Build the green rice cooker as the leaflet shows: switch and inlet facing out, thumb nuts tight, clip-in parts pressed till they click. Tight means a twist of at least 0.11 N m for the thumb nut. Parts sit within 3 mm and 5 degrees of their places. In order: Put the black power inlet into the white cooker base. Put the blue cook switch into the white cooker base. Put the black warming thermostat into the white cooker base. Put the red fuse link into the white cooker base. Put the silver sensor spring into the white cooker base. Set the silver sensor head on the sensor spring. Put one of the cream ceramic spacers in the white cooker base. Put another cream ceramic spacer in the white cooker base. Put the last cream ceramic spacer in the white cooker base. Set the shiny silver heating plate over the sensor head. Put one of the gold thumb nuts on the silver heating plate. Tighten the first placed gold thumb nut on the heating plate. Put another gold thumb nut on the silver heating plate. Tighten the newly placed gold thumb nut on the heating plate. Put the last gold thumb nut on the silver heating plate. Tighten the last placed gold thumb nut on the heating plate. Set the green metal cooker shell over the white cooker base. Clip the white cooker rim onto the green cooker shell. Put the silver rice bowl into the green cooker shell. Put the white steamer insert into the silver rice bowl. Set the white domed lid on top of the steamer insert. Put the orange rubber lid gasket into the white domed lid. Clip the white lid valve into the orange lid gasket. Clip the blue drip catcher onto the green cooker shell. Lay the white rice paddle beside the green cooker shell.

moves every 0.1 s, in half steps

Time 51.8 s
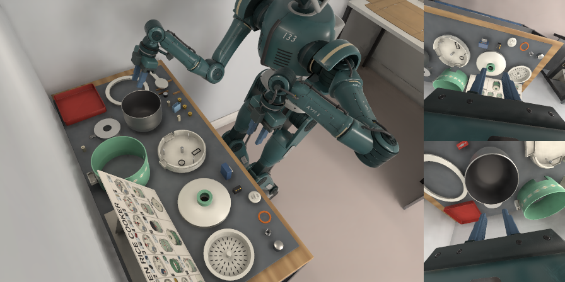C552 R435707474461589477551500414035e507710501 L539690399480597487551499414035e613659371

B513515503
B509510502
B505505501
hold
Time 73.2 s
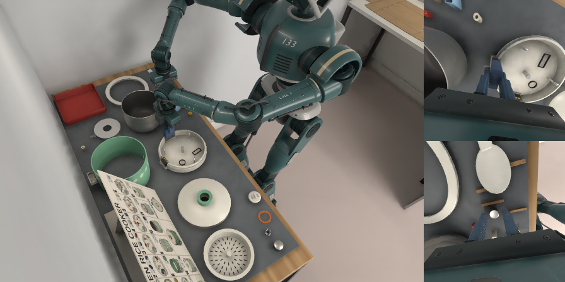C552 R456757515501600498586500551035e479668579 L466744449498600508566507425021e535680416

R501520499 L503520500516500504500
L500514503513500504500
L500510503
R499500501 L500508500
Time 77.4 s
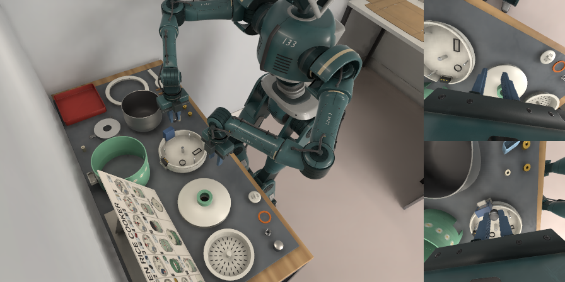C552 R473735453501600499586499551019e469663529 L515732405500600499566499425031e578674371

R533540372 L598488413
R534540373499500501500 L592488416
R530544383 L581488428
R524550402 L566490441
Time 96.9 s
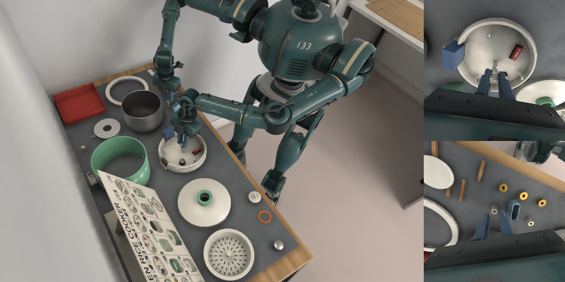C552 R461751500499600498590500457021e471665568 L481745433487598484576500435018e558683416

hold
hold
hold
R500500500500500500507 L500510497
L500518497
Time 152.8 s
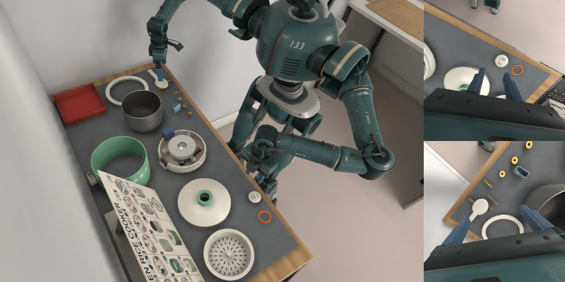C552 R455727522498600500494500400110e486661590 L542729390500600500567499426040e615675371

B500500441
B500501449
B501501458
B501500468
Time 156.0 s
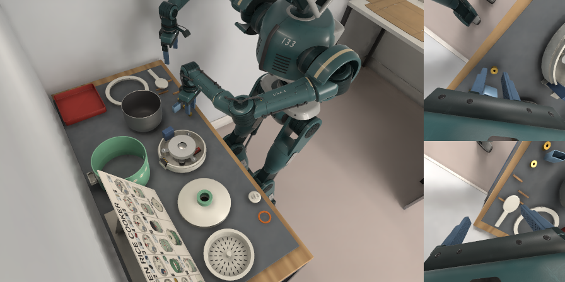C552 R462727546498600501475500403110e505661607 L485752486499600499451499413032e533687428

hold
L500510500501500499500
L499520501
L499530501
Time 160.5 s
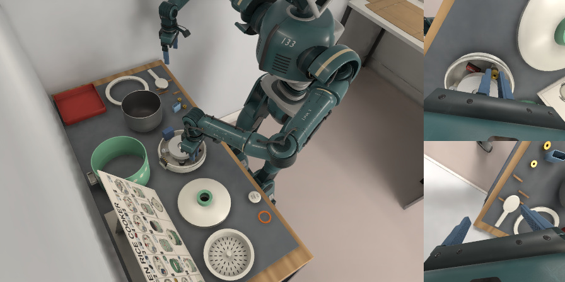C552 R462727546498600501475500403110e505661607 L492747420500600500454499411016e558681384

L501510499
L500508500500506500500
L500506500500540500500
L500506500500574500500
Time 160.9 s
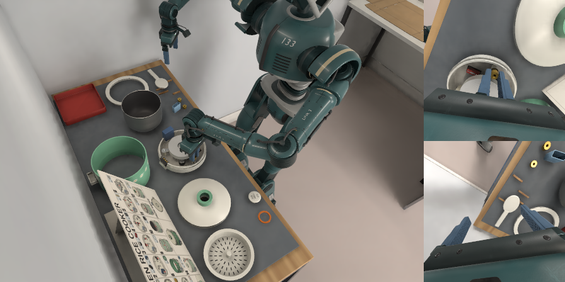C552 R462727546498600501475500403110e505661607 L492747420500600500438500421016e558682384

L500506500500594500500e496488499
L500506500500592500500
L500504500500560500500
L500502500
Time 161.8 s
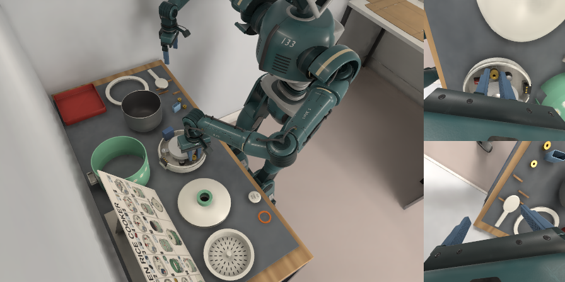C552 R462727546498600501475500403110e505661607 L492747421500600500408500462025e557679384

hold
hold
L499496501
L499486501
L501482501
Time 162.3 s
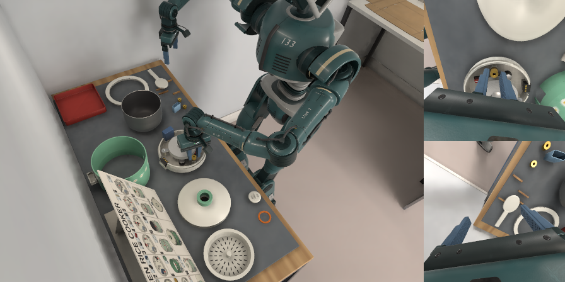C552 R462727546498600501475500403110e505661607 L492745421499600500408499462024e557679384

hold
hold
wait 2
L500500500500500500476
hold
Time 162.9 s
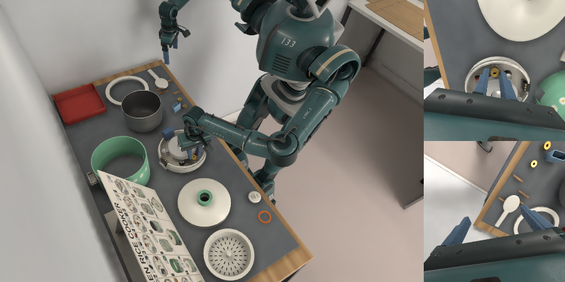C552 R462727546498600501475500403110e505661607 L492745421500600500408500462020e557678383

hold
hold
hold
hold
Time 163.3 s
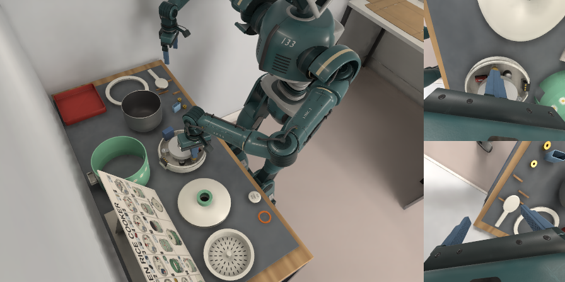C552 R462727546498600501475500403110e505661607 L492745421499600500408500462000e557678383

L500500500500496500500
L500500500500466500500
L500502500500436500500
L500508500500448500500
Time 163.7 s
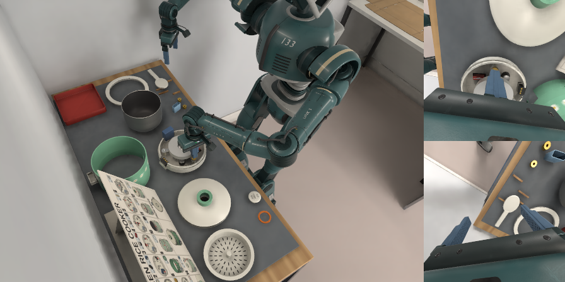C552 R462727546498600501475500403110e505661607 L492745421500600500418500442000e558679383

L497514500500482500500
L499510501500522500500e496496502
L499510501500552500500e497492500
L499510501500584500500e497492500
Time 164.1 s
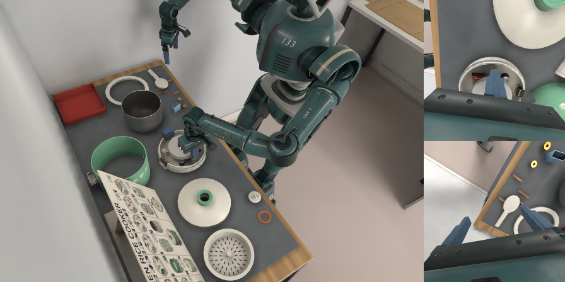C552 R462727546498600501475500403110e505661607 L492746421500600500415499448000e557679383

L499510501500608500500e497492500
L499510501500622500500
L499510501500624500500
L499510501500624500500
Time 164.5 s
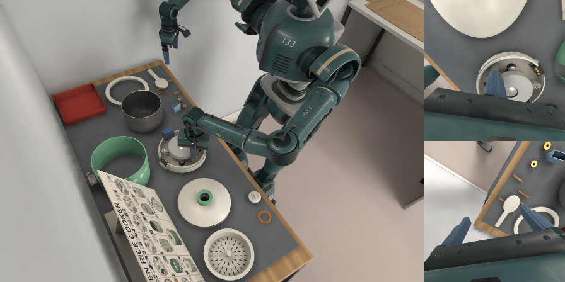C552 R462727546498600501475500403110e505661607 L493746421500600500403500525000e557677383

L500510503500624500500
L500510503500626500500e497492500
L500510503501626499500e497488500
L500510503501624499500e496490502
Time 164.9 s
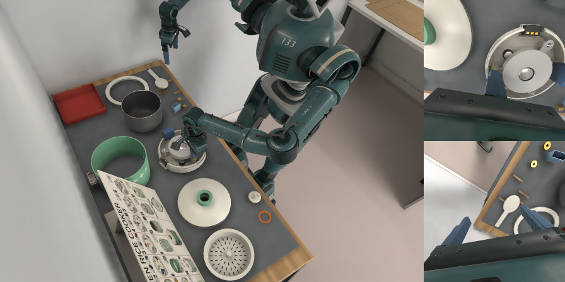C552 R462727546498600501475500403110e505661607 L493746421500600500458500591000e556675383

L501510501500620500500e496494502
L501510501500600500500
L501508501500574500500
L501502501501542499500
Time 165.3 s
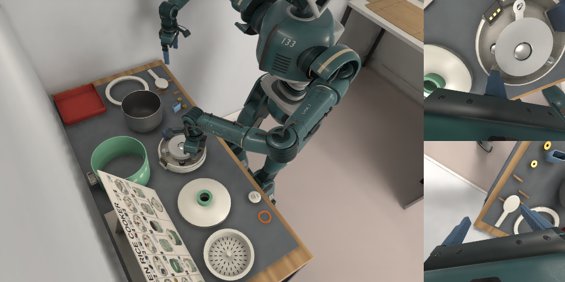C552 R462727546498600501475500403110e505661607 L494746421500600500526500597000e556673383

L501496501
L501494501500504500500
hold
hold
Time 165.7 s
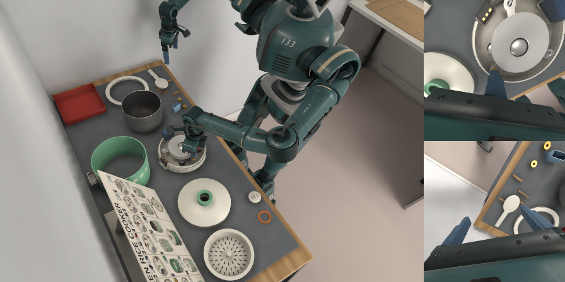C552 R462727546498600501475500403110e505661607 L494745421500600500533500595000e556673383

hold
L500500500500476500500
L500500500500448500500
L500500500500416500500
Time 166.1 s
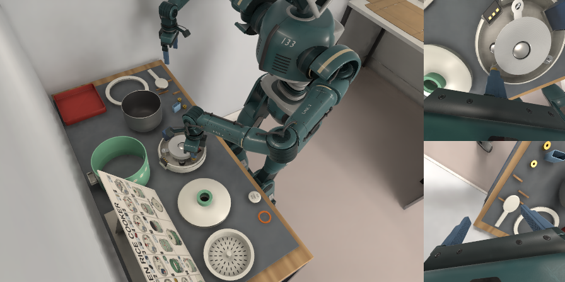C552 R462727546498600501475500403110e505661607 L494745421500600500516500599000e556673383

L500500500500392500500e499504501
L501500499500380500500
L500500500500376500500
L500500500500376500500e503508500
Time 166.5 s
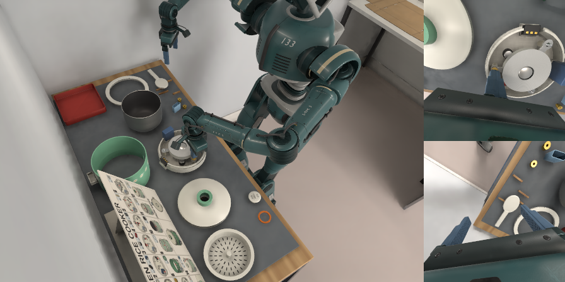C552 R462727546498600501475500403110e505661607 L493745421500600500439500579000e556675383

L500500500500376500500
L500500500500376500500
L500502500500376500500e503508500
L500502500500378500500
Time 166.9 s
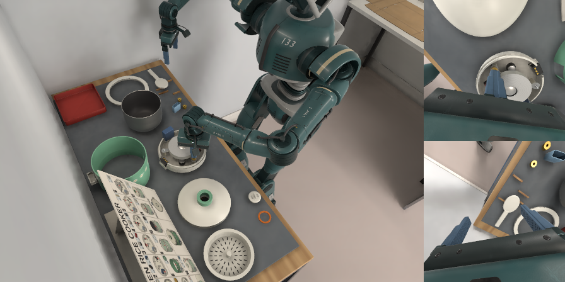C552 R462727546498600501475500403110e505661607 L492745421499600500400499502000e557677383

L500500500500378500500
L500500500500376500500
L500500500500376500500e501508501
L500502500500376500500
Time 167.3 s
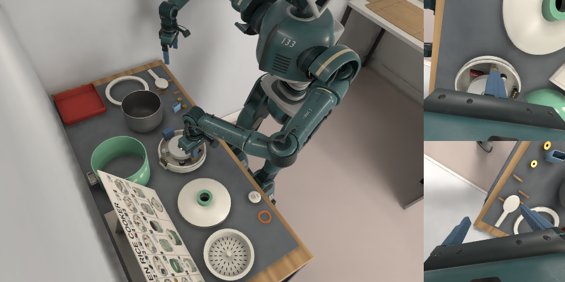C552 R462727546498600501475500403110e505661607 L492745420499600500435499424000e558679383

L500500500500378500500
L500500500500378500500
L500500500500376500500e500510503
L500500500500376500500
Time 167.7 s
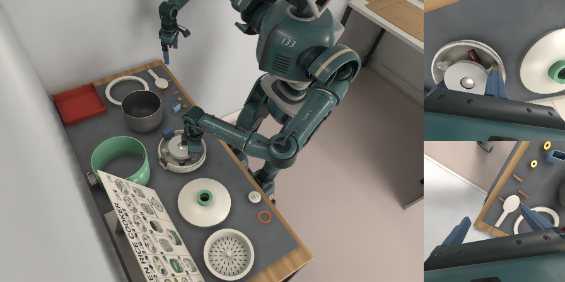C552 R462727546498600501475500403110e505661607 L492745419500600499518499402000e558682384

L500500500500376500500
L500500500500376500500
L500500500500378500500e503512503
L500500500500378500500
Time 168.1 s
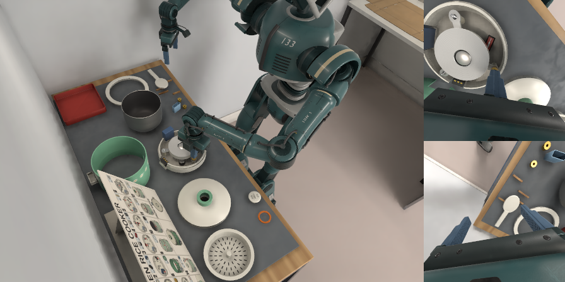C552 R462727546498600501475500403110e505661607 L493745419501600499587499451000e559685385

L500500500500376500500
L500502500500376500500e504516504
L500500500500382500500
L500500500499402501500
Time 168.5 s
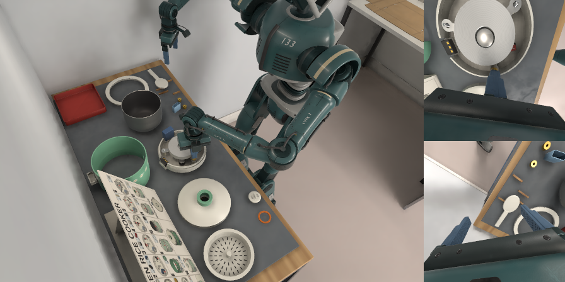C552 R462727546498600501475500403110e505661607 L494745420501600500593499536000e559688386

L500502500499428501500
L500508500500460500500
L499512501500490500500
L499510501500522500500
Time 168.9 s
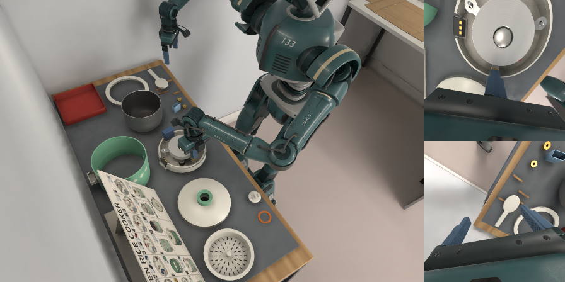C552 R462727546498600501475500403110e505661607 L494746420501600500576500565000e560690386

L499510501500552500500
L501510501500586500500e497486494
L501510501500610500500e497480492
L501510501501624499500e497482494
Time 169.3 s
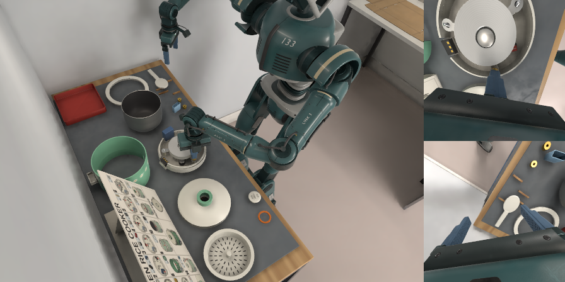C552 R462727546498600501475500403110e505661607 L493746419500600500599500517000e559688385

L501510501501626499500e496484496
L501510501500626500500
L501510501500626500500
L501510501500626497500
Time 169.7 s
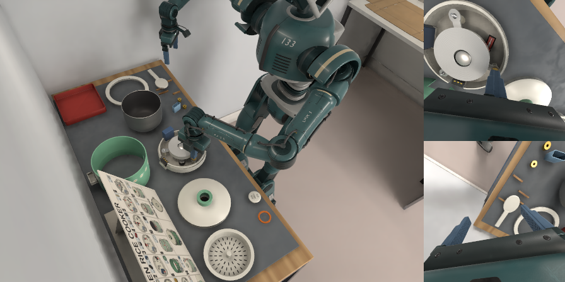C552 R462727546498600501475500403110e505661607 L492746419500600500575500434000e559684384

L501510501500626497500
L501510501500626500500e498484496
L503510500500626500500e498484496
L501510499500626500500e497486497
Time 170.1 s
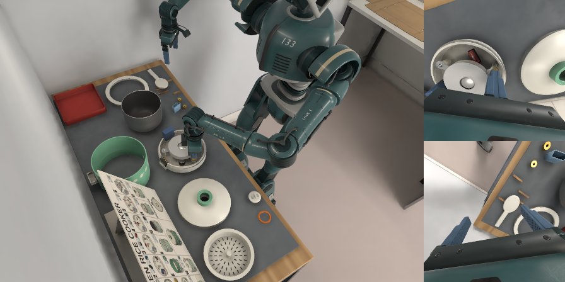C552 R462727546498600501475500403110e505661607 L492746420499600499497499400000e558681384

L501510499499626499500e494488500
L501510499500626500500
L501510499500626500500
L501510499500626500500
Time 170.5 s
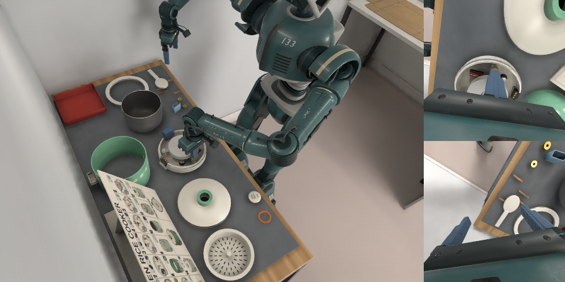C552 R462727546498600501475500403110e505661607 L492746421499600500420499440000e557679383

L501510499499626499500
L499510499499626499500e493486502
L499510499500626500500
L499510499500626500500
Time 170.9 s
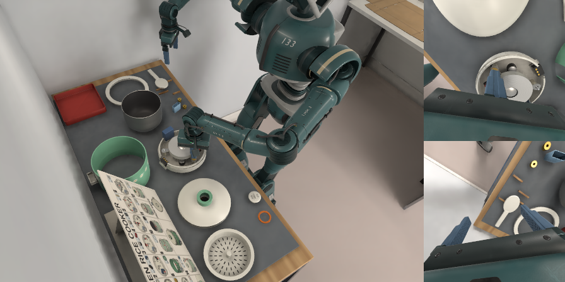C552 R462727546498600501475500403110e505661607 L493746421500600500403500524000e556676383

L499510499500626500500
L499510499500626500500
L499510499500626500500e497490500
L499510499500626500500e497488500
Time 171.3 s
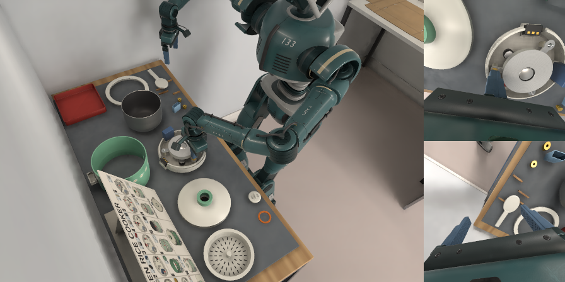C552 R462727546498600501475500403110e505661607 L494746421500600500457500590000e556674383

L500510500500622500500e497490500
L500510500500600500500
L500510500500574500500
L500502500500542500500
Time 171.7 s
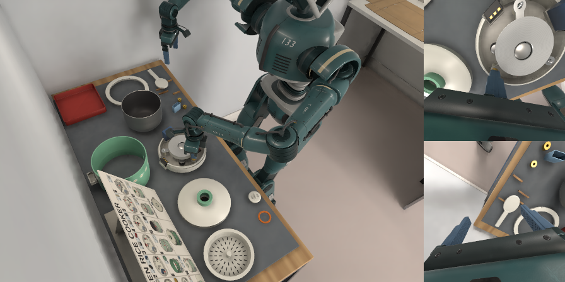C552 R462727546498600501475500403110e505661607 L494746421500600500526500597000e556673383

L500496500
hold
L500496500500502500500
hold
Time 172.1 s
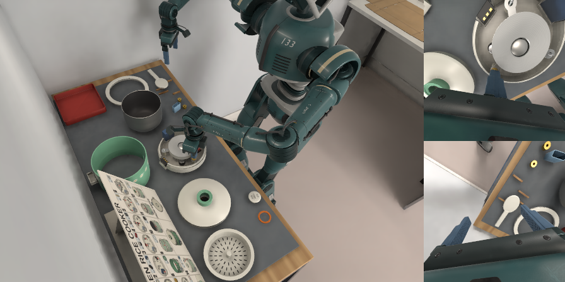C552 R462727546498600501475500403110e505661607 L494745421500600500533500594000e556672383

hold
L499500501500476500500
L499500501500446500500
L500500500500414500500
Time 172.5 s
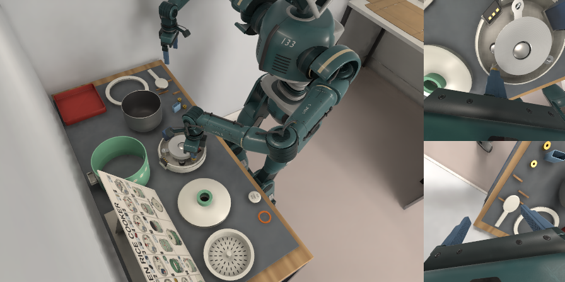C552 R462727546498600501475500403110e505661607 L494745421500600500516500599000e556673383

L501500499500392500500e504506498
L501500499500380500500
L500500500500376500500e504504498
L500502500500376500500
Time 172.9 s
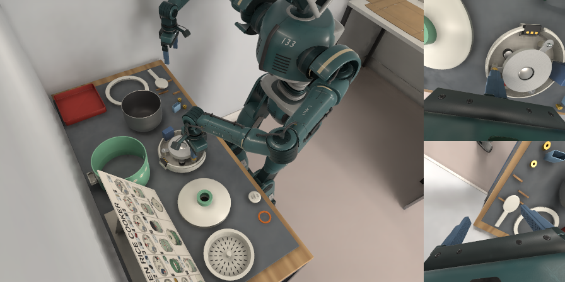C552 R462727546498600501475500403110e505661607 L493745421500600500438500579000e556674383

L500502500500376500500
L500502500500378500500e503510500
L499500501500378500500
L499500501500376500500
